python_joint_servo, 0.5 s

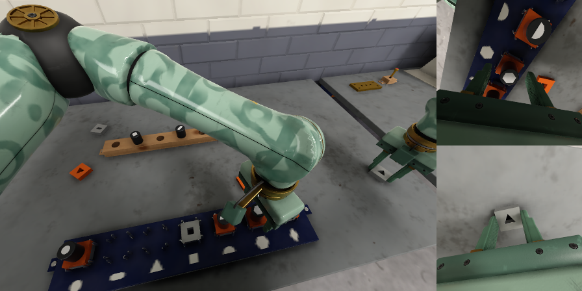R joints 105 79 -106 102 -120 94 53, 446 -460 21, 0 -1 -100, -85 -53 0, 40. L joints 114 -5 -102 108 124 -87 73, 317 -85 66, 0 0 -100, 89 45 0, 60. Torso joints 269. Base. Head 0 49. Camera 173 -1 441, 66 0 -75, 0 -100 0
right.servo_j([1.832, 1.375, -1.846, 1.779, -2.098, 1.645, 0.927])
right.gripper.move(0.040)
left.servo_j([1.988, -0.089, -1.786, 1.886, 2.171, -1.516, 1.267])
left.gripper.move(0.060)
torso.move(0.269)
base.move(0.000, 0.000, 0.000)
head.move(0.001, 0.851)

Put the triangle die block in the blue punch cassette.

right.servo_j([1.897, 1.366, -1.790, 2.028, -2.144, 1.791, 0.916])
right.gripper.move(0.031)
left.servo_j([2.082, 0.057, -1.751, 1.956, 2.280, -1.551, 1.264])
head.move(0.004, 0.851)
